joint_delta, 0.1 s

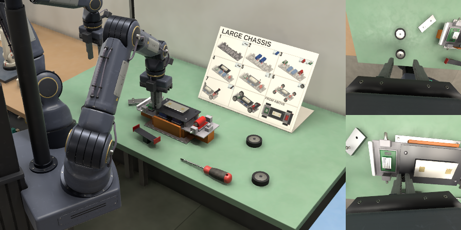R joints -49 56 -16 81 -3 57 9, 441 105 87, -1 0 -100, 52 -85 0, 8. L joints 1 -8 -9 115 -22 70 19, 310 330 217, 0 0 -100, 37 -93 0, 48. Torso joints 530. Base. Camera -327 -1349 1101, 42 73 -54, 86 -51 -1

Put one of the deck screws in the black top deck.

R460510435501563499731492 B500500500
